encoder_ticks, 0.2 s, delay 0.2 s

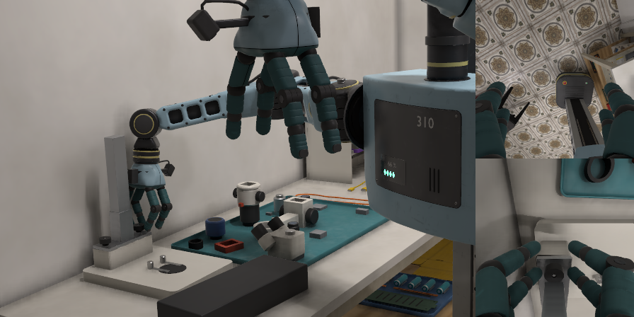R joints 80 102 -92 72 103 -75 -150, 313 -673 84, 12 7 -99, -46 89 0, 31, tips 18 -24 131, 19 24 131, -19 24 131, -19 -24 131. L joints 132 34 -102 66 -63 115 -56, 494 237 430, 0 0 -100, 0 -100 0, 112, tips 19 66 131, 19 -66 131, -19 -66 131, -19 66 131. Torso joints 626. Base. Camera 887 901 567, -45 -87 -20, -88 47 -5
2958,3208,999,2867,3218,1194,344,31,18,-24,131,19,24,131,-19,24,131,-19,-24,131,3551,2438,884,2796,1336,3354,1408,112,19,66,131,19,-66,131,-19,-66,131,-19,66,131,626,0,0,2048

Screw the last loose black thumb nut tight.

2957,3213,997,2877,3216,1202,348,13,18,-15,131,19,14,131,-19,18,131,-19,-19,131,3551,2438,884,2796,1336,3354,1408,112,19,66,131,19,-66,131,-19,-66,131,-19,66,131,626,0,0,2048
